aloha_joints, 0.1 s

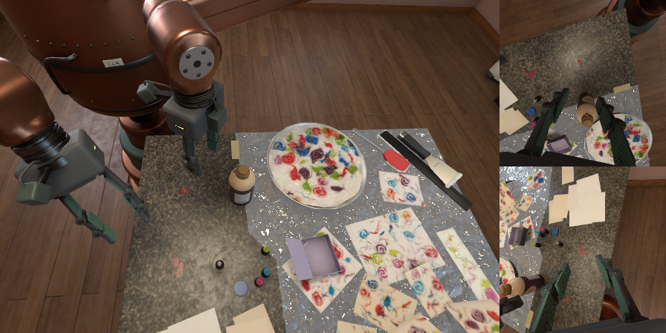R joints 92 30 -69 83 -100 71 -133, 598 134 197, 33 32 -89, 46 -87 -14, 57. L joints 92 84 -76 132 106 -85 125, 459 282 203, 0 1 -100, -85 52 0, 59. Torso joints 455. Camera 763 323 684, -49 10 -87, 8 99 7
[1.598, 1.474, -1.319, 2.297, 1.854, -1.488, 2.178, 0.43, 1.608, 0.528, -1.196, 1.442, -1.740, 1.233, -2.328, 0.41, 0.455]

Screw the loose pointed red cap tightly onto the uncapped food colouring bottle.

[1.596, 1.415, -1.382, 2.328, 1.796, -1.425, 2.332, 0.25, 1.527, 0.519, -1.211, 1.470, -1.854, 1.049, -2.424, 0.33, 0.454]
